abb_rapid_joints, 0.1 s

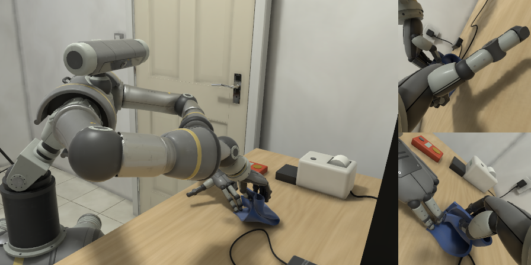R joints -19 104 50 116 79 -37 18, 687 -296 55, 8 3 -100, 90 44 9, 0, tips 18 47 98, 20 60 107, 3 55 108, -11 60 102, -23 64 92. L joints 122 7 -100 100 34 -45 45, 647 -216 0, 32 -14 -94, -33 91 -25, 72, tips 103 -6 30, 17 -90 104, 3 -90 105, -8 -32 49, -18 -31 46. Torso joints 86. Camera 419 -1068 500, 15 94 -30, 99 -15 3
T_ROB_R: MoveAbsJ [-19.3,103.6,49.6,116.2,79.0,-37.1,18.5], vmax, fine, tool0;
T_ROB_R: g_MoveTo 0.0;
T_ROB_R: Set_thumb [18.0,46.5,97.7];
T_ROB_R: Set_index [20.0,59.9,107.0];
T_ROB_R: Set_middle [2.7,55.4,108.1];
T_ROB_R: Set_ring [-10.7,60.5,102.2];
T_ROB_R: Set_little [-23.2,63.8,91.5];
T_ROB_L: MoveAbsJ [122.0,6.8,-100.3,100.4,34.0,-45.1,44.9], vmax, fine, tool0;
T_ROB_L: g_MoveTo 71.8;
T_ROB_L: Set_thumb [103.4,-5.9,29.6];
T_ROB_L: Set_index [17.2,-90.3,103.7];
T_ROB_L: Set_middle [3.3,-90.3,105.1];
T_ROB_L: Set_ring [-8.3,-31.9,49.5];
T_ROB_L: Set_little [-18.0,-31.4,46.0];
Set_torso [86.1];

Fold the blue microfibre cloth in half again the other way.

T_ROB_R: MoveAbsJ [-19.2,103.6,49.7,116.2,78.9,-37.1,18.5], vmax, fine, tool0;
T_ROB_R: Set_thumb [18.9,53.7,94.1];
T_ROB_R: Set_index [17.8,42.0,102.1];
T_ROB_R: Set_middle [3.8,47.6,105.2];
T_ROB_R: Set_ring [-10.2,61.3,102.7];
T_ROB_L: MoveAbsJ [121.5,5.5,-100.8,101.9,27.7,-50.9,46.6], vmax, fine, tool0;
T_ROB_L: g_MoveTo 70.4;
T_ROB_L: Set_thumb [103.6,-5.9,29.7];
T_ROB_L: Set_index [17.7,-89.0,104.3];
T_ROB_L: Set_middle [3.4,-89.5,105.2];
T_ROB_L: Set_ring [-8.1,-31.3,49.8];
T_ROB_L: Set_little [-17.1,-31.0,46.6];
